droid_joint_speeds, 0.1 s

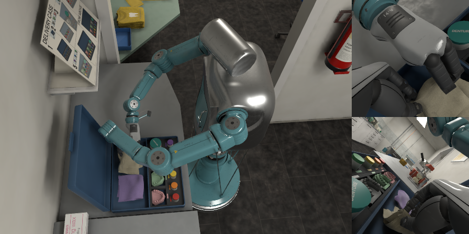R joints 60 10 -80 70 112 -34 -68, 440 141 64, 3 45 -89, -6 89 45, 2, tips 15 39 124, 21 59 125, 4 54 126. L joints 76 21 -85 66 85 -77 -45, 512 144 64, -7 45 -89, -1 89 45, 0, tips 16 -33 124, 22 -49 125, 4 -47 125. Torso joints 378. Base. Camera 337 839 1454, -6 -54 -84, -100 5 4

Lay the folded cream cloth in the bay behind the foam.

[0.04, 0.02, -0.08, 0.00, -0.09, -0.01, 0.07, 1.00, 0.000, 0.000, 0.000, 0.000, 0.000, 0.000, 0.000, 0.000, 0.000, -0.06, 0.03, 0.04, 0.04, 0.01, 0.11, -0.04, 1.00, 0.000, 0.000, 0.000, 0.000, 0.000, 0.000, 0.000, 0.000, 0.000, 0.000, 0.000, 0.000, 0.00]
